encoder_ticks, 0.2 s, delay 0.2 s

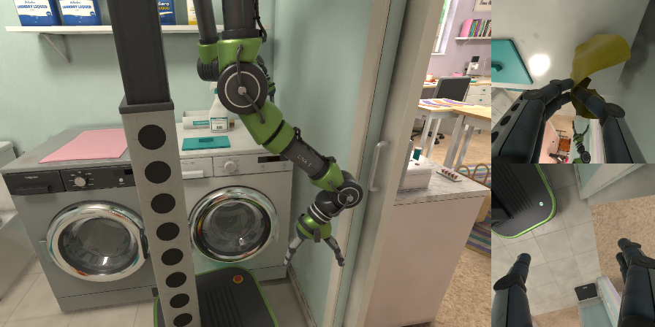R joints 21 -6 57 0 -86 0, 254 -287 731, 7 -3 -100, 94 -34 8, 126, tips 0 -75 146, 12 74 147, -12 74 147. L joints 44 4 91 36 -91 127, 397 425 983, -21 -25 -94, 94 -32 -13, 0, tips 0 7 146, 12 -7 148, -12 -7 147. Torso joints 838. Base. Camera -101 -761 1282, 29 87 -41, 95 -33 -2
2283,1979,2693,2042,1067,2044,126,0,-75,146,12,74,147,-12,74,147,2543,2098,3078,2461,1007,3494,0,0,7,146,12,-7,148,-12,-7,147,838,0,0,2048

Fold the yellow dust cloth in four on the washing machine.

2283,1979,2693,2042,1067,2044,126,0,-75,146,12,74,147,-12,74,147,2590,2079,3080,2559,1021,3433,0,0,-2,142,12,2,144,-12,1,144,838,0,0,2048
